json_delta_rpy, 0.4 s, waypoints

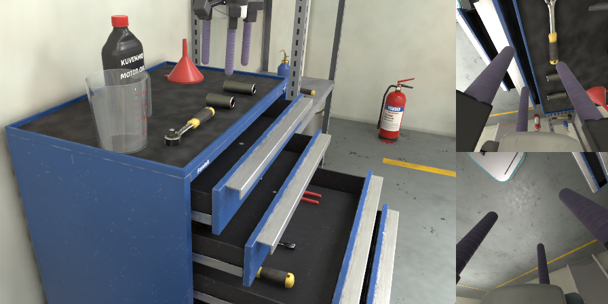R 429 70 1213, 0 0 -100, 0 100 0, 116. L 474 795 1118, -1 5 -100, -1 100 5, 82. Camera -294 454 1329, 82 36 -45, 41 -91 2

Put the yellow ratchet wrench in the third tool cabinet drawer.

{"right": {"position": {"x": -0.2, "y": -0.2, "z": 0.0}}, "left": {"position": {"x": 7.8, "y": 53.7, "z": -51.5}, "rotation": {"roll": 1.6, "pitch": -0.5, "yaw": 0.0}, "grip": 0.68}}
